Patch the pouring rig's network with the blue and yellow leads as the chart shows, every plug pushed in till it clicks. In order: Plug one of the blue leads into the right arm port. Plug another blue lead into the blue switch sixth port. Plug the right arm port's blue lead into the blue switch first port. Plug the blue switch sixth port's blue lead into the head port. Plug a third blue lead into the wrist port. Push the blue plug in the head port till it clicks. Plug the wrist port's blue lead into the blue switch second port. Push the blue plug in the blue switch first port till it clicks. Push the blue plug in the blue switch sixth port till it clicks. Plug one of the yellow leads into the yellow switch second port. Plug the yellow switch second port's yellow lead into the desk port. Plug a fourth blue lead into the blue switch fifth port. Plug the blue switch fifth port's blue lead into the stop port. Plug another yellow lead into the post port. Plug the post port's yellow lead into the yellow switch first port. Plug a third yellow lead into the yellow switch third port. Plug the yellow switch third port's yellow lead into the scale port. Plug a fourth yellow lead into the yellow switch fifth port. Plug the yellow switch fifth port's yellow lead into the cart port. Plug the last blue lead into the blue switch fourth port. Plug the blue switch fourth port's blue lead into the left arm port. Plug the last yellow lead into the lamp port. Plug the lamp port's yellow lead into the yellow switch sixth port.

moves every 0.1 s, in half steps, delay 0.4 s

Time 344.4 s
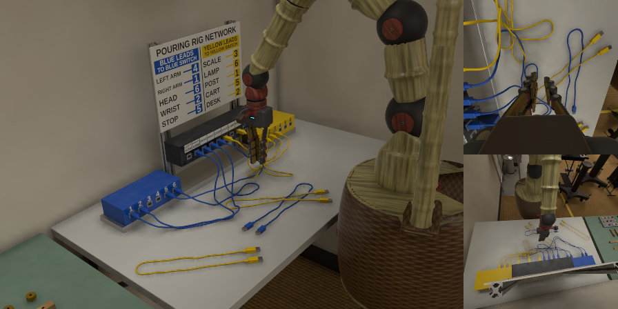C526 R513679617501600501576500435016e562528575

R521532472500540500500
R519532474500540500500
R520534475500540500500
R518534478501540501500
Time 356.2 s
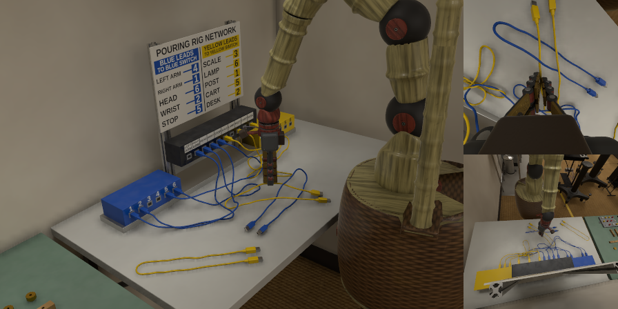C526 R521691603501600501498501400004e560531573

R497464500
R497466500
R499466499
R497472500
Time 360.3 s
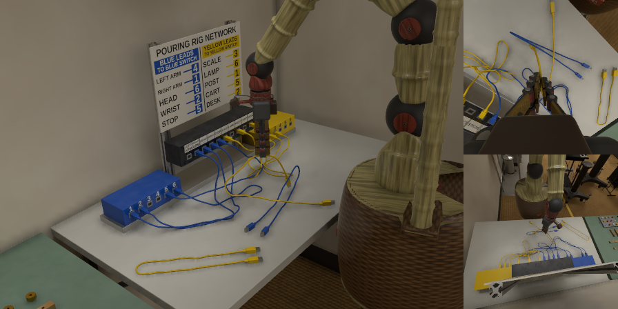C526 R515667603501600500498500400004e572519563

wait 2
R503496497499494501500
R504496493499486501500
R506494489500480500500
R506494486500476500500
R507494485500474500500
R507494485500472500500
R509492486500472500500
R509492486500472500500
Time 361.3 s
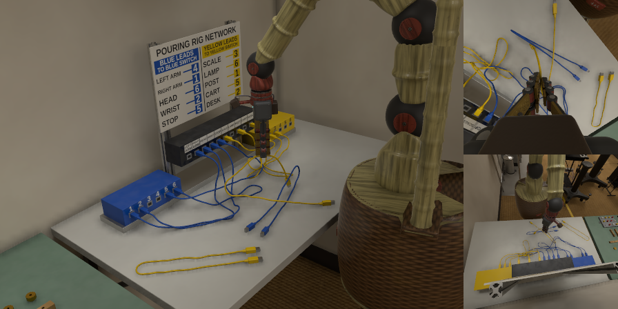C526 R516666602500600500506500400004e572519562

R510494488500472500500
R510494488500472500500
R512494489499472499500
R513492490500474500500
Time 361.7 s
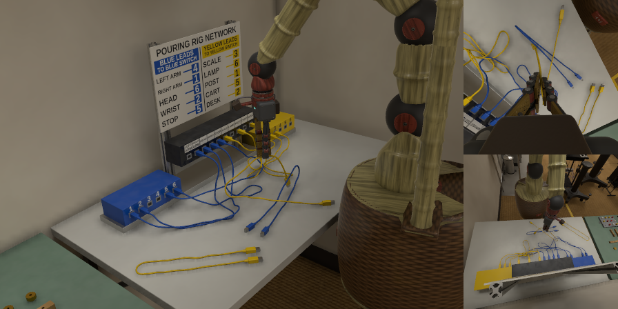C526 R517666599500600500525500403004e574518560

R514494492499474501500
R514494492499472501500
R514494492500472500500
R513494493501474499500
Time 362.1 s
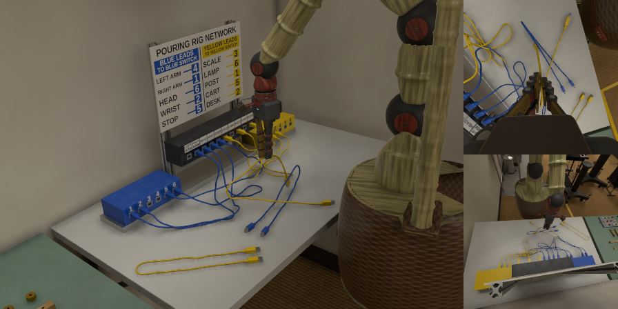C526 R518665597500600501542500409004e576517559

R510494493500480500500
R507494496500484500500
hold
hold
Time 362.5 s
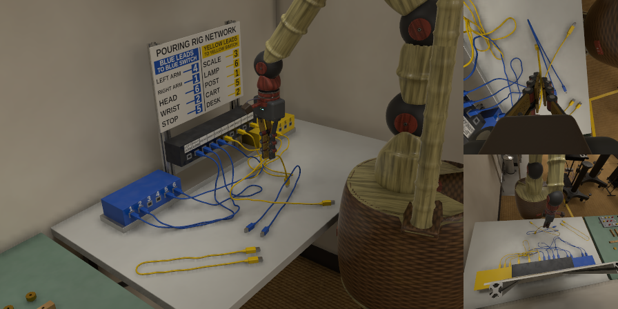C526 R521664595500600500561500420004e578516557

R503498500
hold
hold
hold
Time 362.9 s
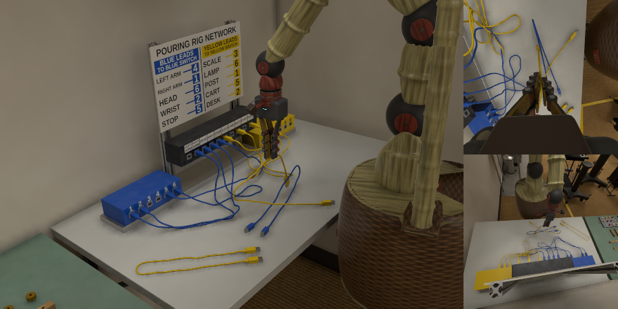C526 R522663594500600501569500428004e579516556

hold
hold
hold
hold
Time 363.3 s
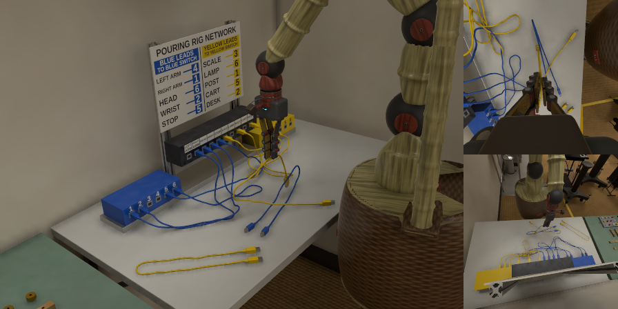C526 R522664594500600501569500428004e579516556

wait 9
R503502500
R503510500500498500500
R504518499500496500500
R504522499500496500500
R507522496500496500500
R509522495500494500500
R510522490500492500500
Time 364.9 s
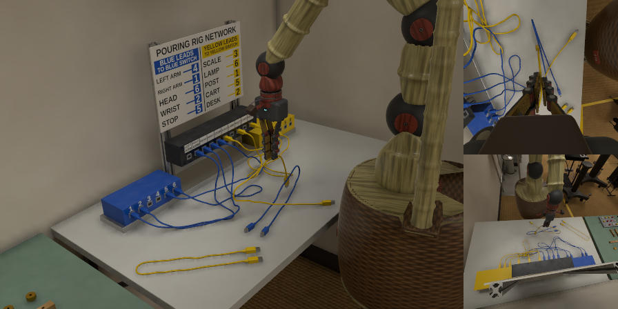C526 R522665594500600501570500428004e579516557

R510520488499492501500
R512516483500492503500
R513514482501492501500
R515514481500492500500
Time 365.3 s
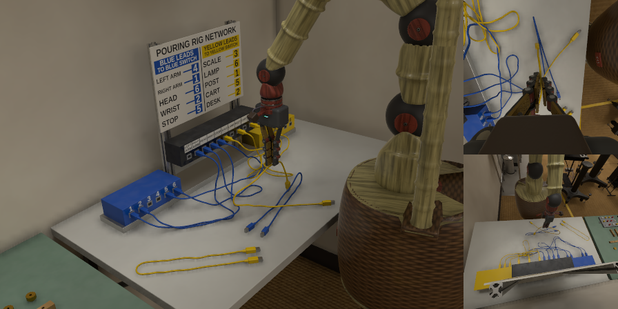C526 R523670593501600501572500431004e576518559

R513514482500492500500
R513514482500490500500
R513514482500490500500
R513512482500492500500
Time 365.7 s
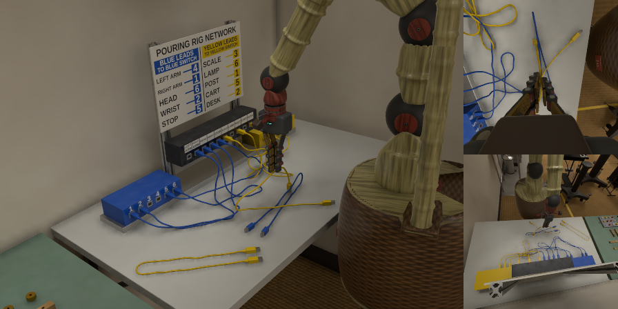C526 R525674590500600501576501435004e575519559

R516512482499492501500
R517512481499490501500
R516512482500492500500
R512508486500494500500
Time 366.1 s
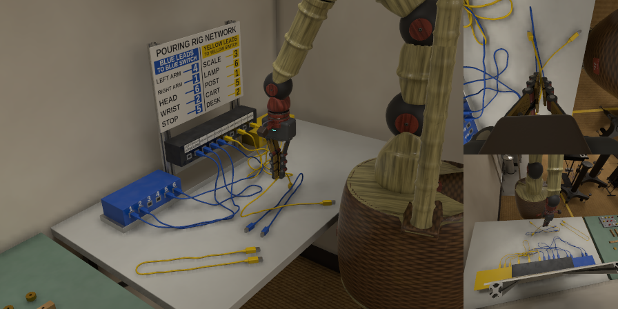C526 R527678587500600501580500440004e574520558

R509504489500496500500
hold
R504498499500498500500
hold
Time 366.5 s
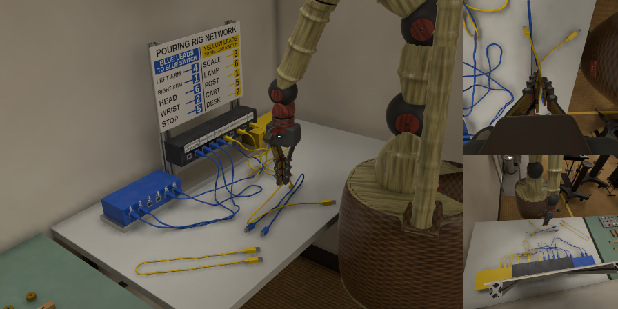C526 R530680583500600500583500445004e573520558

R503498500
hold
hold
hold
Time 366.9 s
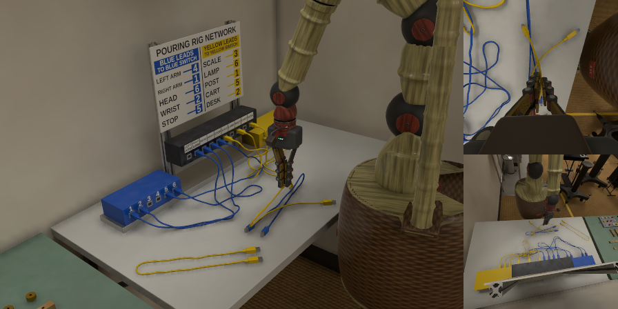C526 R531682581500600501585500447004e573520557

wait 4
R501492507500502500500
R501486513
R498478521500504500500
R498474527500506500500
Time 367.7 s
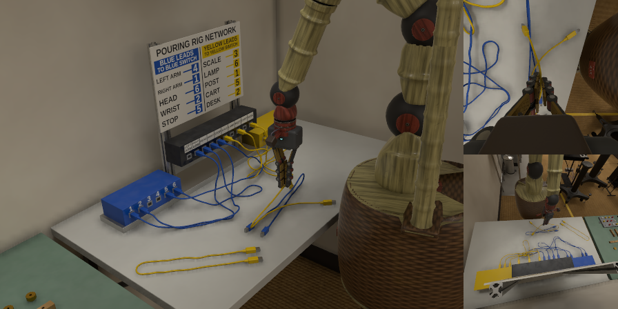C526 R531682581500600501585500447004e573520557

R495472530500506500500
R495474530500508500500
R495474530500508500500
R494476531500508500500
